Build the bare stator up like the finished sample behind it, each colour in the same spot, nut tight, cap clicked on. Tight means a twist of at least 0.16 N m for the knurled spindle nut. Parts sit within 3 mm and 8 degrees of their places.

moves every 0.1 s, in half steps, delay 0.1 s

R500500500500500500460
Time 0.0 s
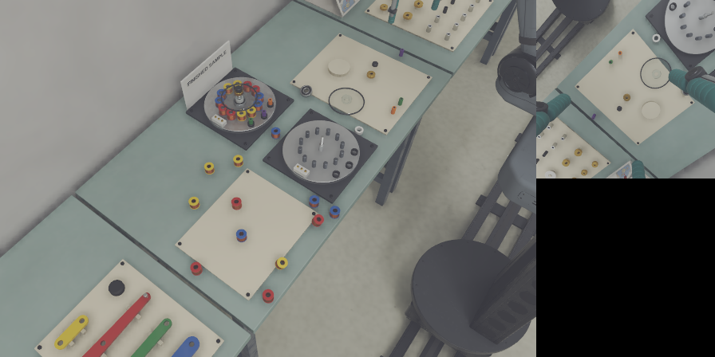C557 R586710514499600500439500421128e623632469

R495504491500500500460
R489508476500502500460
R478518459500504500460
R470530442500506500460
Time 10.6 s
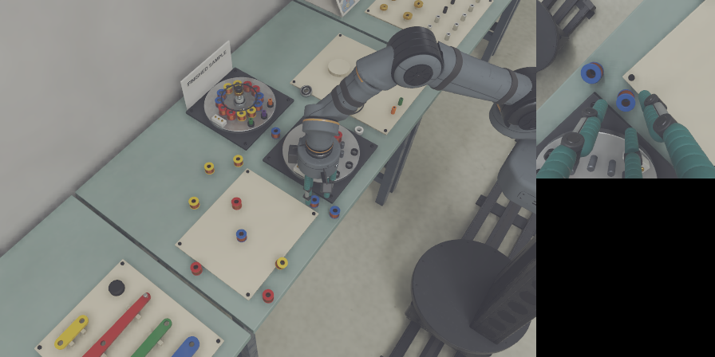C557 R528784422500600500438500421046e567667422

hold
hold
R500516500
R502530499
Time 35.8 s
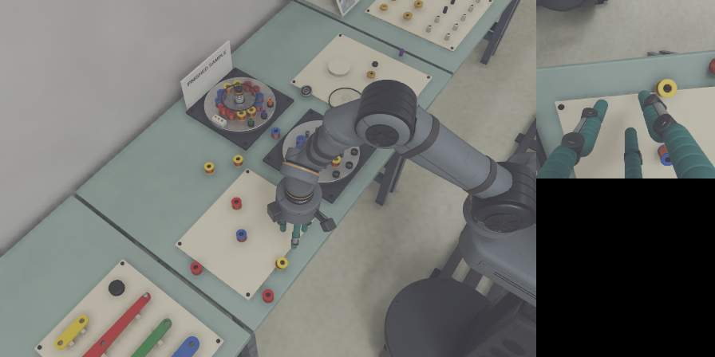C557 R511781388497600501500501400046e547658381

R470514442499484496500
R480510465499486498500
R489506483499490498500
R497502492
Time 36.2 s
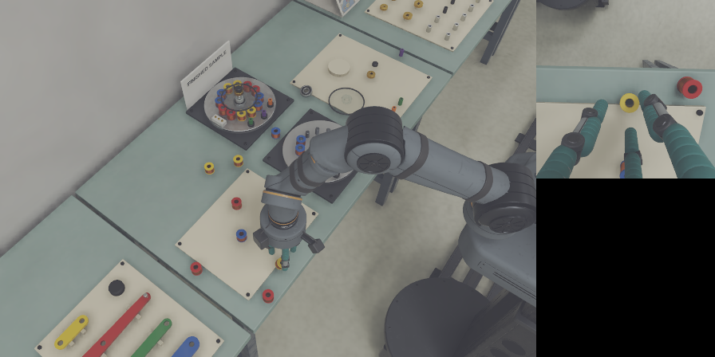C557 R505784376500600501511501401046e542664372

hold
hold
hold
R502506499509500505500
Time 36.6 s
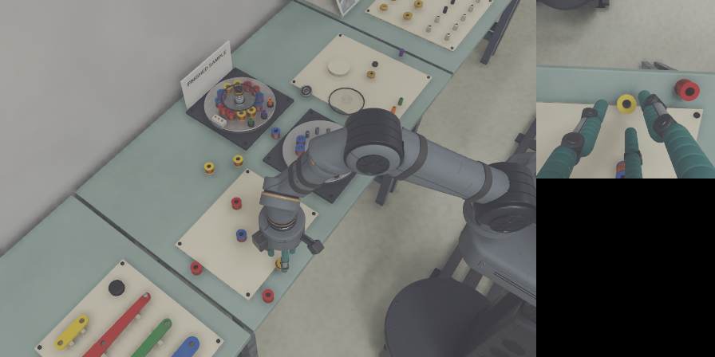C557 R505784376500600500513500401046e542665372

R503510495519500511500
R504510489521500514500
R503508490521500514500
R501510494523500513500
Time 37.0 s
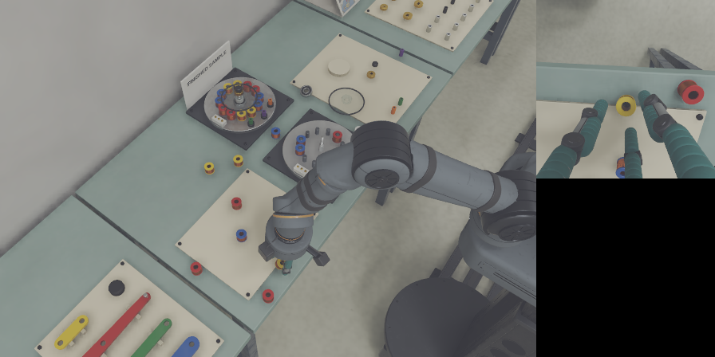C557 R505786375492599512512513402046e544664365

R500512497521500514500
R498520501515500509500
R497526505507500502472
R495520507
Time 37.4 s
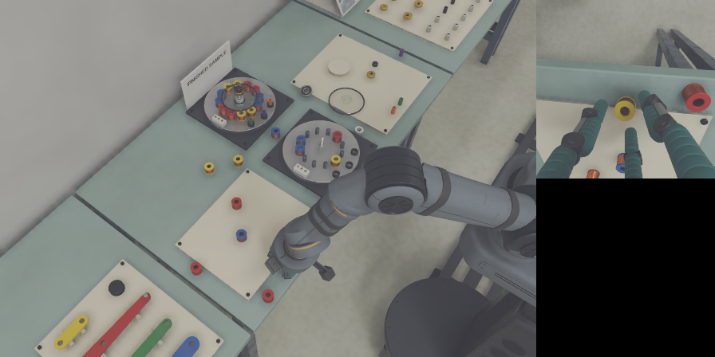C557 R505789374485596524510525404046e548668356

R498510504
R500502500
hold
hold
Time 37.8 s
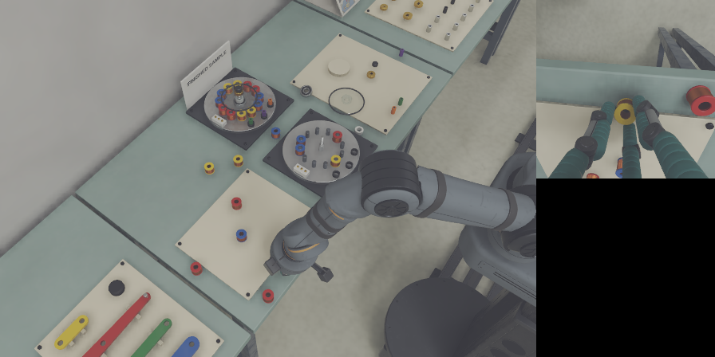C557 R505791375485596524511526404028e547671356

hold
hold
R500490500
R502480503
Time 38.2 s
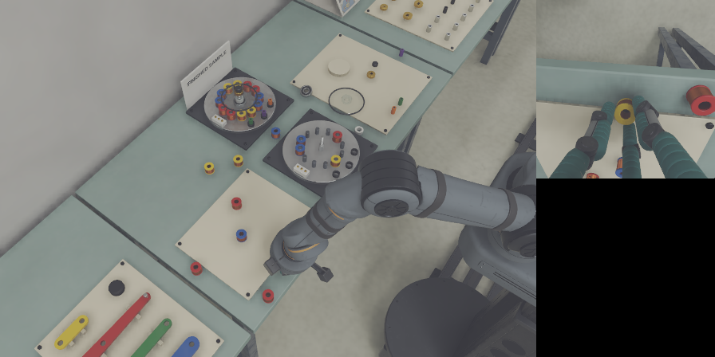C557 R505791375485596524511526404027e547671356

R506472518497500500500
R511468540496500498500
R516462563495500497500
R521458582493500495500
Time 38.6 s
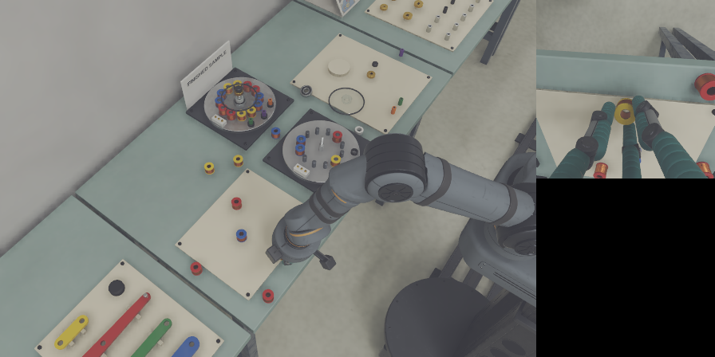C557 R507785381486596523511524404027e549665360

R524458593493500495500
R525460597493500495500
R526462599493500495500
R525464600495500497500e520470581
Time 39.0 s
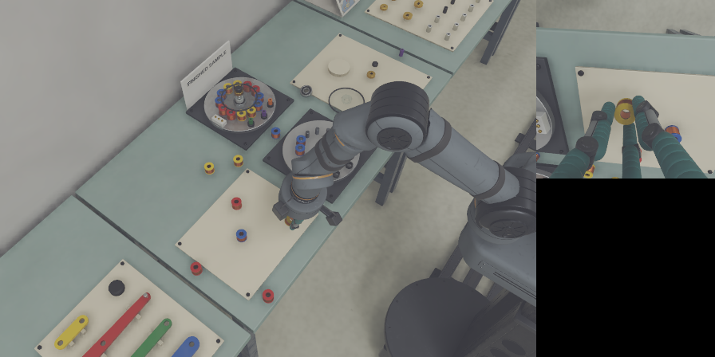C557 R512775401489598518512520403027e551655377

R525466600495500497500
R525466600495500497500
R526470601493500495500
R527474603493500495500
